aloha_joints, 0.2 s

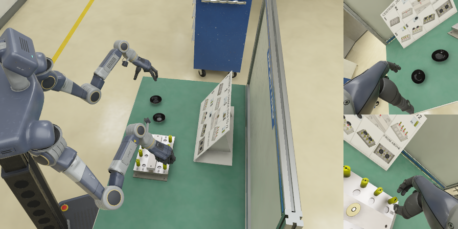R joints 35 46 -79 96 10 -93 73, 525 -150 96, 0 0 -100, 89 -45 0, 32, tips 15 23 124, 24 70 125, 6 70 125, -10 41 66, -21 39 59. L joints 26 45 8 71 23 -91 -47, 580 390 152, 0 0 -100, -94 34 0, 96, tips 15 12 123, 23 -106 124, 6 -106 125, -10 -40 66, -21 -39 60. Torso joints 669. Base. Camera 291 -1068 1394, 20 66 -72, 95 -31 -2
[0.454, 0.783, 0.131, 1.240, 0.405, -1.591, -0.815, 1.00, 0.015, 0.012, 0.123, 0.023, -0.106, 0.124, 0.006, -0.106, 0.125, -0.010, -0.040, 0.066, -0.021, -0.039, 0.060, 0.606, 0.802, -1.371, 1.667, 0.171, -1.617, 1.275, 0.33, 0.015, 0.023, 0.124, 0.024, 0.070, 0.125, 0.006, 0.070, 0.125, -0.010, 0.041, 0.066, -0.021, 0.039, 0.059, 0.669, 0.000, 0.000, 0.000]

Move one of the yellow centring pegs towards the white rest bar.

[0.454, 0.783, 0.131, 1.240, 0.404, -1.590, -0.815, 1.00, 0.015, 0.012, 0.123, 0.023, -0.106, 0.124, 0.006, -0.106, 0.125, -0.010, -0.040, 0.066, -0.021, -0.039, 0.061, 0.615, 0.786, -1.384, 1.655, 0.155, -1.591, 1.274, 0.33, 0.015, 0.024, 0.124, 0.024, 0.071, 0.125, 0.006, 0.070, 0.125, -0.010, 0.040, 0.066, -0.021, 0.038, 0.058, 0.669, 0.000, 0.000, 0.000]
